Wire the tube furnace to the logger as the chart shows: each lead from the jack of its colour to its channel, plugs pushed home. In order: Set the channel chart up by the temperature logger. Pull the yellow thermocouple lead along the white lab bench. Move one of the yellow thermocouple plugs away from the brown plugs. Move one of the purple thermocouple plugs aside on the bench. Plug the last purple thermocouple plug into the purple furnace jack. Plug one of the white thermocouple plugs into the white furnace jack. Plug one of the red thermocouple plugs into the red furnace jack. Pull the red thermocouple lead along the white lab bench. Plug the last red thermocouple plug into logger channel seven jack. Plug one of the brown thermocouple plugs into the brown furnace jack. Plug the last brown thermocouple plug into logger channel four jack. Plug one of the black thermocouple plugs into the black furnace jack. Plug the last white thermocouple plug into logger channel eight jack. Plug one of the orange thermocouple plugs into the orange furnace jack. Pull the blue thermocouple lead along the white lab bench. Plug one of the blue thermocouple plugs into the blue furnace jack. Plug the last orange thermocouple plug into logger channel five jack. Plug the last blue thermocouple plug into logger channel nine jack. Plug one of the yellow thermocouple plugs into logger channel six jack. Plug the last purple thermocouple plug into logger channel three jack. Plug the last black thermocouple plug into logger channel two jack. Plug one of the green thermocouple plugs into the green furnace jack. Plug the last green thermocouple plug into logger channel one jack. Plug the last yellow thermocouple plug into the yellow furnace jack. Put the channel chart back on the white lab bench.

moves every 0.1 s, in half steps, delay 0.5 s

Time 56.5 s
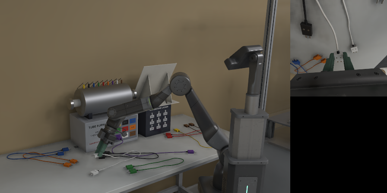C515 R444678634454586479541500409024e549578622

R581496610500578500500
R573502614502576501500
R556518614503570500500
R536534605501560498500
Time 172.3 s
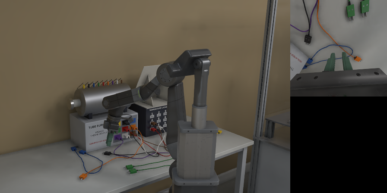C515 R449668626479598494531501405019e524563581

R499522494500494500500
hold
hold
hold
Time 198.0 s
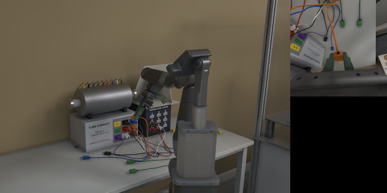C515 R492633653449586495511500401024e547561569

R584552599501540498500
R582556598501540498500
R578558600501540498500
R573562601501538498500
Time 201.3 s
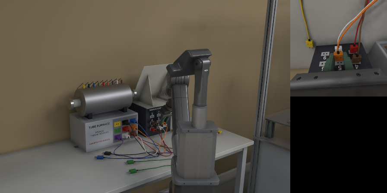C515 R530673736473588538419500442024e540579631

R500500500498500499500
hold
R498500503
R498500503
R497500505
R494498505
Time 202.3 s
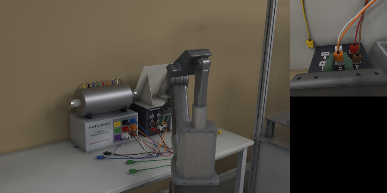C515 R530673737474589537419500442024e539579632

hold
R500498500
R498498503
R495498506
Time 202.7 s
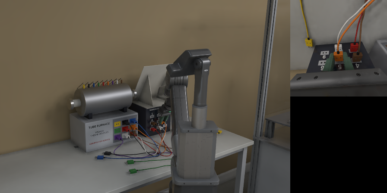C515 R529673738474589536419500442024e538580633

R493498510
R493498510
R493498510
R492498511
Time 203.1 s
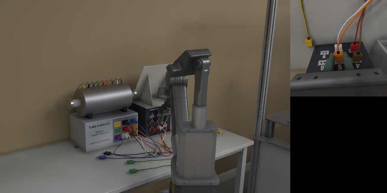C515 R529673738474589536419500442024e538580633

R490496515
R488496516
hold
hold
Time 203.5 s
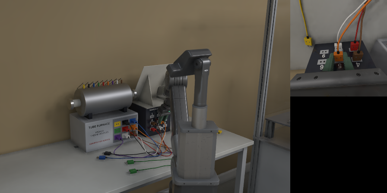C515 R528673740474590536419500442024e538581635

R498496503
R502496497
R503496495
R504496495502498501500
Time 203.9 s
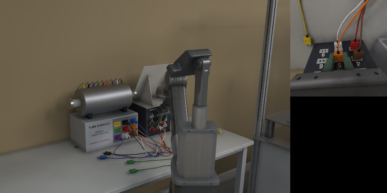C515 R527673741474590535419500442024e537582636

hold
hold
R501498498
hold
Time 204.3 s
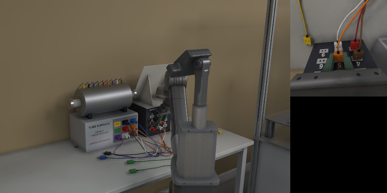C515 R527673741474589536419500442024e538581635

hold
hold
R501498498
hold
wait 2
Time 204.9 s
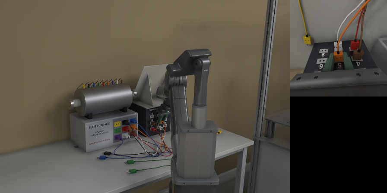C515 R527673741474589536419500441024e538581635

R501498498500500500515
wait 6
R503492492
R509480487
R514456473500498500500
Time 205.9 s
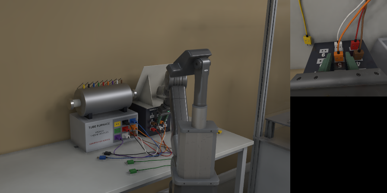C515 R527673741474589536419500441039e538581635

R516432460500494500500
R500420438502488501500
R472424419502480501500
R444442403500474500500
R426464398500472500500
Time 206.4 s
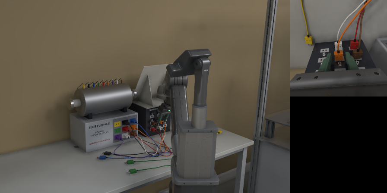C515 R529669738473589536419500441039e539579631

R413484398500472503500
R405496402500470503500
R403500406499470502500
R401500404499470502500
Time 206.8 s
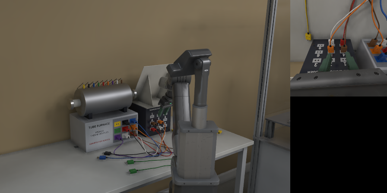C515 R524654722468589533428500431039e540570615

R401500404500470503500
R402504407500470503500
R402504407500470503500
R401504404500470503500
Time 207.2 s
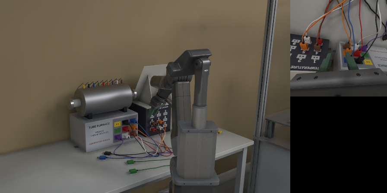C515 R505652702461588526444500417039e537565600

R401504402499470502500
R402506403499470502500
R405522410500472503500
R410546420500474503500
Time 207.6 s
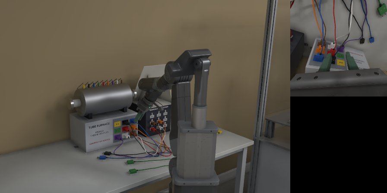C515 R484653682455588518463500407039e536563590

R424570438499478502500
R440588457499482502500
R458590477499488502500
R473584490499492502500
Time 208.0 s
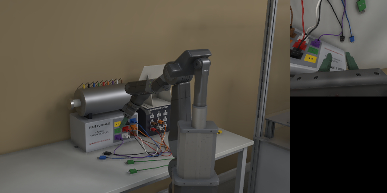C515 R463655662452587509483501401039e534562585

R484564496
R490542497
R497520498
hold
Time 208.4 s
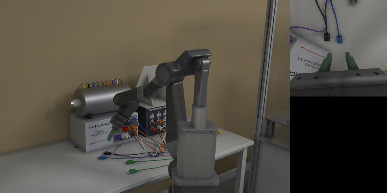C515 R450672652451587502497500400039e524565591

hold
hold
hold
hold
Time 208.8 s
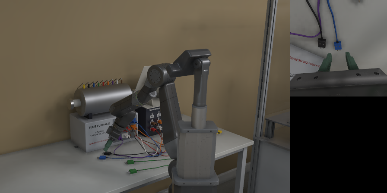C515 R447682651450587501498500400039e517568597

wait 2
R500504500500498500500
R498510503
R495520504502498501500
R493528503502498501500
R492534501500498500500
R492534501500498500500
R493532500
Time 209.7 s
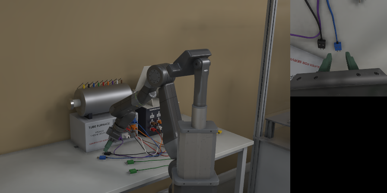C515 R447683651450587500499500400039e517568597

R496524499
R498516499
R498508499
hold
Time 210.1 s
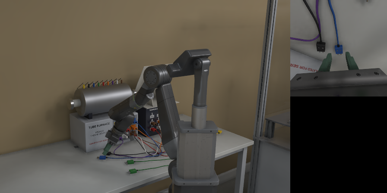C515 R445689652450587500500500400039e512571601

hold
hold
R503500500500500500461
hold
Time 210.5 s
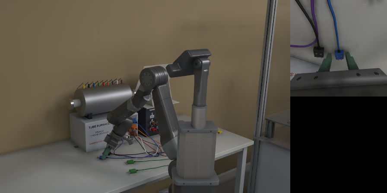C515 R443694652450587500501500400039e509572604

hold
hold
hold
hold
hold
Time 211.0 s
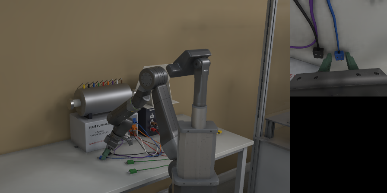C515 R443695652450587500501500400029e509572604

hold
R504484498
R508468499
R518442498
R524420500500502500500
R533394502500504500500
R541382505500506500500
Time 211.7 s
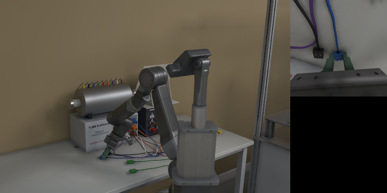C515 R443694652450587500501500400024e509572603

R558386512500508500500
R572404522500512500500
R588428539500518500500
R599452551500522500500
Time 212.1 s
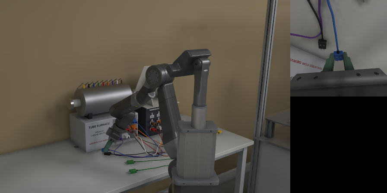C515 R448678652450587501499500400024e520566595

R606474561500524500500
R611488568500524500500
R616500568498526499500
R617506567500526497500
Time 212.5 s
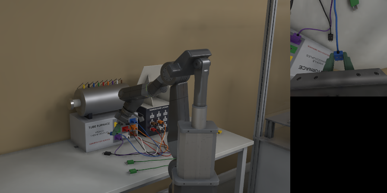C515 R463657657450586505490500400024e535562584

R615506566501526498500
R614502564501526498500
R614502564501526498500
R612502563500528500500
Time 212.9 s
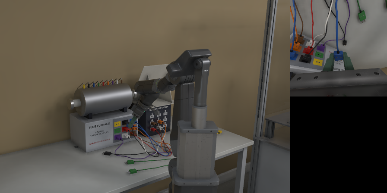C515 R486653671451586513473500404024e540562583

R612502563500528500500
R611502565501526498500
R613498566501526498500
R614498567500526500500
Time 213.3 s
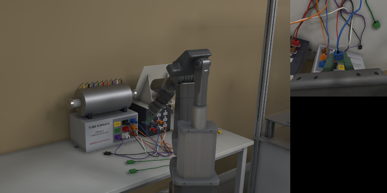C515 R510654684455586522455500410024e542562587

R612506570500526500500
R603520576500526497500
R573542590500526497500
R541562601501522498500
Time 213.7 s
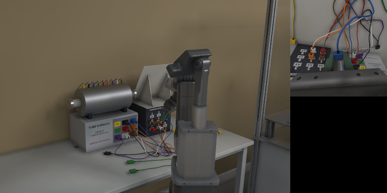C515 R533654698460586531439500421024e545564596

R500578599503516500500
R469586588503510500500
R448584576501506498500
R442574567500504500500
